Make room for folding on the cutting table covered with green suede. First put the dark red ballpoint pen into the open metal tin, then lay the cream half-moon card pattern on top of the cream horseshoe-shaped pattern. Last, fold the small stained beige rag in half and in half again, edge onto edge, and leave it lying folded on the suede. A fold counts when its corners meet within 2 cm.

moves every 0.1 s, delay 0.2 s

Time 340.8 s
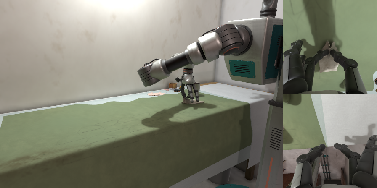C515 R666547595500600500584500554023t500479645i523601631m500519647r477603629e746487616 L570582553498600499447500585000t500510646i523422645m500492647r477422645e511539498

L504498503497500503500e503493514
L508496505494500507500e507486530
L511495508491499510500e513482542
L513494510489498512500e519479548
L514493511489499514500e524475551
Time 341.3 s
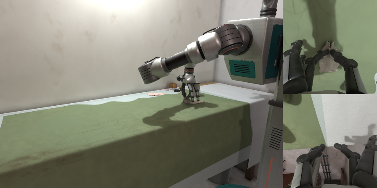C515 R666547595500600500584500554023t500479645i523601631m500519647r477603629e746487616 L572581554492599493447501585000t500509646i523422645m500492647r477422645e514534509

L514494510488499515500e528472550
L514496510488498515500e532472547
L515499510488498514500e534473542
L515503510488499514500e539477539
L514505510488499514500e542481535
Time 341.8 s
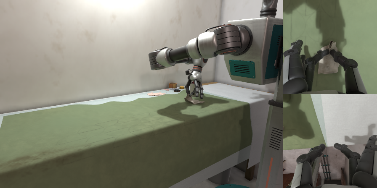C515 R666547595500600500584500554023t500479645i523601631m500519647r477603629e746486616 L579579559467590471443506582000t500509645i523422645m500492647r477422645e530519535

L514506510489498514500e545486531
L515508509489498514500e549489528
L514508509489499513500e551488525
R500500500 L513508509490499512500e550491520
L511509508493499509500e541496513
